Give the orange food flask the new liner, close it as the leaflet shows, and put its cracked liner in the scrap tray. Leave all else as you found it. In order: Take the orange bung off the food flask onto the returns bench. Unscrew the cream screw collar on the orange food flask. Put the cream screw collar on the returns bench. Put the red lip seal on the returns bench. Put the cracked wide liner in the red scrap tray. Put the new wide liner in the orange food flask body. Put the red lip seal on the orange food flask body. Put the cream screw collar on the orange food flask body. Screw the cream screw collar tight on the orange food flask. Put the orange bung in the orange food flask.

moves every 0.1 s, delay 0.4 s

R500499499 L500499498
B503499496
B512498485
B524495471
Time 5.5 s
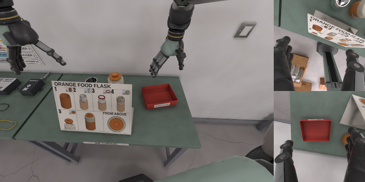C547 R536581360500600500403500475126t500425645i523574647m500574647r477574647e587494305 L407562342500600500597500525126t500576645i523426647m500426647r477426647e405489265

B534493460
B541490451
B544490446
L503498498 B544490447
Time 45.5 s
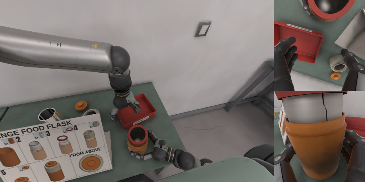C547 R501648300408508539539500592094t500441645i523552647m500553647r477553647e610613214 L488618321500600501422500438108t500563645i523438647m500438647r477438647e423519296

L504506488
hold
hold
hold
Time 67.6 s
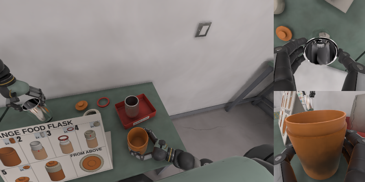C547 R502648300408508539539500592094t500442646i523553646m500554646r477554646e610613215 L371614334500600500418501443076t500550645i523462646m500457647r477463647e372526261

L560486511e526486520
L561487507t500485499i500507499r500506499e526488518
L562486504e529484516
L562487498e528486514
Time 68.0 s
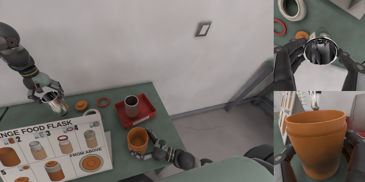C547 R502648300408508539539500592094t500442646i523553646m500554646r477554646e610613214 L394609342500600500418500443076t500550645i523462646m500457647r477463647e380521270

L561487494m500512499e526488512
L561485490e529483510
L560486487e529484508
L560487482e526489508
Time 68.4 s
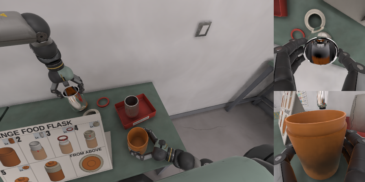C547 R502648300408508539539500592094t500442646i523553646m500554646r477554646e610612214 L421603345500600500418500443076t500550645i523463646m500457647r477463647e392514277

L558487477e523492507
L554487474e524489504
L552489470e527484500
L551490465e525486500
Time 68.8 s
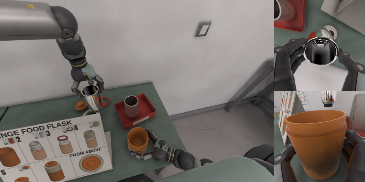C547 R502648300408508539539500592094t500442646i523553646m500554646r477554646e610612214 L448598341500600500418500443076t500550645i523463646m500457647r477463647e404507282

L550490461e523491502
L548491459e522494503
L545492457e523495502
L541495455e522496502
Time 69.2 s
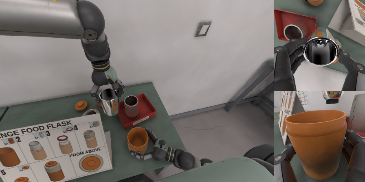C547 R502648300408508539539500592094t500442646i523553646m500554646r477554646e610613214 L472593329500600501418500443076t500550645i523463646m500457647r477463647e415502283

L536501456e521499504
L521515470e515507509
L508529486e509516513
L501535496e506520515
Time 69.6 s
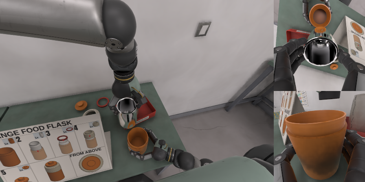C547 R501648300408508539539500592094t500442646i523553646m500554646r477554646e610613215 L493590311500600501418500443076t500550645i523463646m500457647r477463647e425498284

L500535499
L500534500e505525516
L500535499
L500533499
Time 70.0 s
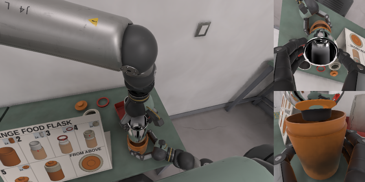C547 R501648301408508539539500592094t500442646i523553646m500554646r477554646e609613215 L501599301500600501418500443076t500550645i523463646m500457647r477463647e431501288

L499531499
L499526499
L499519499t500489500i500504500m500509499r500504499
L499510498t500496500i500502500m500503500r500501500
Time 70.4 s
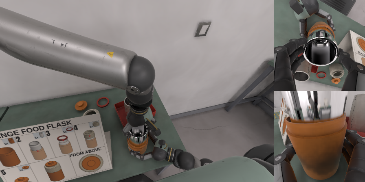C547 R501648300408508539539500592094t500442646i523553646m500554646r477554646e610613215 L502615301500600500418500443076t500550645i523463646m500457647r477463647e434511295

L499504498t500501500i500499500m500499500r500499500
hold
Li500499500m500499500r500499500
Lt500501500i500498500m500499500r500498500
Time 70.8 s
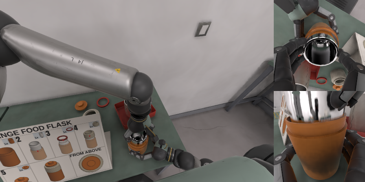C547 R501648300408508539539501592094t500442646i523553646m500554646r477554646e610613215 L502626301500600500418500443076t500551645i523463646m500457647r477463647e436519298

Lt500502500i500496500m500496500r500496500
Lt500506500i500491500m500493500r500491500
Lt500510500i500485500m500490500r500485500
L500498499t500501500i500495500m500499500r500494500
L500491498t500499500i500495500m500499500r500495500
L499484498t500501500i500496500m500498500r500496500
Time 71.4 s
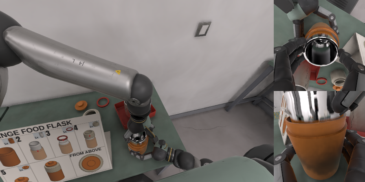C547 R501648300408508539539500592094t500442646i523553646m500554646r477554646e610613215 L502626301500600500418500443081t500554645i523461646m500455647r477460647e436520299

L498480498t500505500i500491500m500493500r500492500e497486494
L499480498t500510500i500489500m500490500r500489500e498485493
L499487498t500510500i500490500m500490500r500490500
Lt500506500
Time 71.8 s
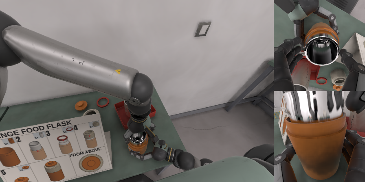C547 R501648300408508539539500592094t500442646i523553646m500554646r477554646e610613215 L502625301500600500418500443091t500558645i523451647m500449647r477450647e436519298

Lt500501500
Lt500498500
hold
Lt500499500
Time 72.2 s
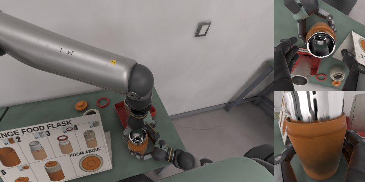C547 R501648300408508539539500592094t500442646i523553646m500554646r477554646e609613215 L502618301500600501418500443107t500565645i523440647m500440647r477440647e435514296

L499500498
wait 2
L498498500
L494492510
L489486523
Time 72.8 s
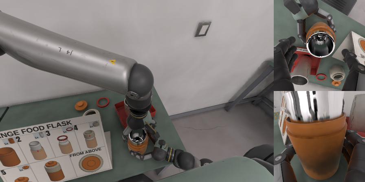C547 R501648300408508539539500592094t500442646i523553646m500554646r477554646e609613215 L501618301500600500418500443110t500565645i523437647m500437647r477437647e435514296

L482483535
L475483542
L469486547e486493494
L466492548e489496495
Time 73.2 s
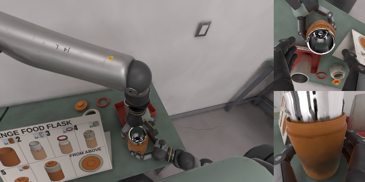C547 R501648300408508539539500592094t500442646i523553646m500554646r477554646e609613215 L500616304500600500418500443110t500565645i523437647m500437647r477437647e433513296

L465499548e492502499
L463505548e494507503
L462512546e496511506
L461517543e498515507
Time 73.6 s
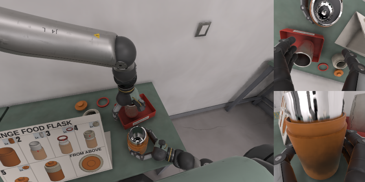C547 R501648300408508539539500592094t500442646i523553646m500554646r477554646e610613215 L489610323500600500418500443110t500565645i523437647m500437647r477437647e427511293

L461522540
L462525537
L463529535
L464533533
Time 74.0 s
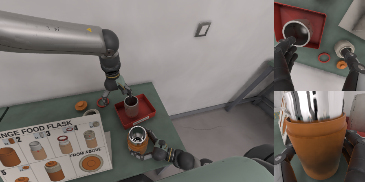C547 R501648300408508539539500592094t500442646i523553646m500554646r477554646e610613215 L472614344500600500418500443110t500565645i523437647m500437647r477437647e423513294

L465538530e502544513
L467542526e502551513
L471546520e507551510
L477545514e511548507
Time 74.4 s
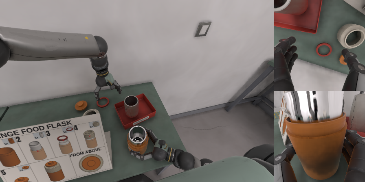C547 R502648300408508539539500592094t500442646i523553646m500554646r477554646e610613214 L456625361500600499418500443110t500565645i523437647m500437647r477437647e424523298

L485538507e511540504
L492526503e509525502
L497515500
hold
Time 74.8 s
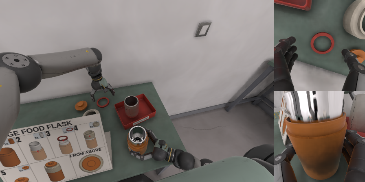C547 R502648300408508539539500592094t500442646i523553646m500554646r477554646e610612214 L442644372500600500418500443110t500565645i523437647m500437647r477437647e426542303

hold
hold
L499505498t500498500i500501500m500501500r500501500
L499511498t500494500i500505500m500504500r500504500
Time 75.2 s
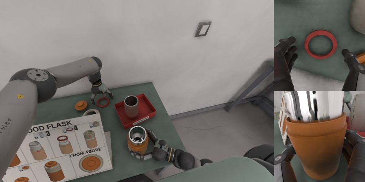C547 R502648300408508539539500592094t500442646i523553646m500554646r477554646e610613214 L439655374500600500418500443110t500565645i523437647m500437647r477437647e429555304

L499512498t500491500i500508500m500508500r500508500
L498509498t500489500i500511500m500510500r500510500
L499505498t500491500i500511500m500511500r500511500
Lt500493500i500511500m500511500r500511500
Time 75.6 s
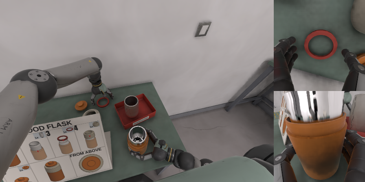C547 R502648300408508539539500592094t500442646i523553646m500554646r477554646e610612214 L439656374500600500418500443109t500564645i523438647m500438647r477438647e429555304

Lt500495500i500505500m500510500r500510500
Lt500494500i500505500m500505500r500504500
Lt500504500i500501500m500500499r500499500
Lt500499501i500503500m500503500r500501500
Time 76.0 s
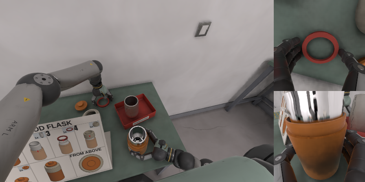C547 R502648300408508539539500592094t500442646i523553646m500554646r477554646e610613214 L439659374500600501418501443089t500554645i523449647m500447647r477448647e430558304

L498499497t500493501i500505500m500506500r500504500
L498491498t500488501i500507500m500507501r500506500
L499480498m500507500r500506500
L500470498t500486500i500509500m500513500r500508500
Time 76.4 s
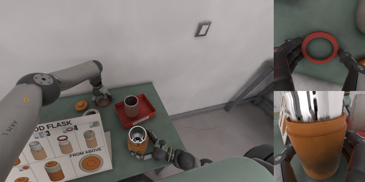C547 R501648300408508539539500592094t500442646i523553646m500554646r477554646e610613214 L439659374501600501418501443086t500554645i523453647m500450646r477453647e430558304

L499468498t500486499
L499480498i500509500
L500493499t500485499
hold
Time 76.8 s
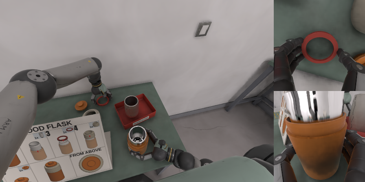C547 R502648300408508539539500592094t500442646i523553646m500554646r477554646e610613214 L439654374500600500418500443083t500552646i523456647m500451647r477456647e428555304

Rt500535498i500481500r500480500
L500497497
L507488493500500501500
L515478488
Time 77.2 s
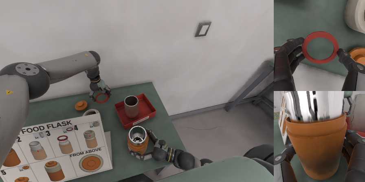C547 R502648300408508539539500592094t500442646i523553646m500554646r477554646e610613214 L439647374500600500418500443082t500552645i523457647m500452647r477457647e427550304

L525468481499500501500
L530461475e495469495
L535458471499500502500e500467495
L536460469498500502500e506465494
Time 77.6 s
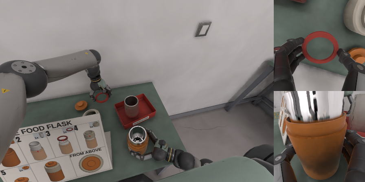C547 R502648300408508539539500592094t500442646i523553646m500554646r477554646e610612214 L441644372499600500418500443082t500552645i523457647m500452647r477457647e426548303

L537463466498500502500e512461492
L536465463498500502500e514463491
L536469460497500502500e515465489
L536472458497500502500e516470490
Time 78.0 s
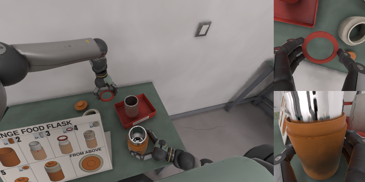C547 R502648300408508539539500592094t500442646i523553646m500554646r477554646e610613214 L455628362497600499418497443082t500552645i523457647m500452647r477457647e423535301

L536477455498500502500e517472489
L536482454498500502500e517479491
L536487452498500502500e518483493
L535494451498500502500e520485493
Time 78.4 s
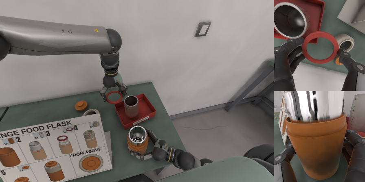C547 R501648300408508539539500592094t500442646i523553646m500554646r477554646e610613214 L471613346493600496418492444082t500552645i523457647m500452647r477457647e428518297

L533501450498500501500e519492496
L530507449498500501500e517501501
L525515453498500501500e516509506
L519521460498500501500e515514508
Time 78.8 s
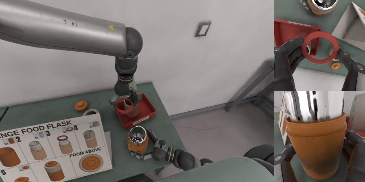C547 R501648300408508539539500592094t500442646i523553646m500554646r477554646e610613215 L487607326490599495418488444082t500552645i523457647m500452647r477457647e435508293

L511522474
L505519487
L501514495
L499510498
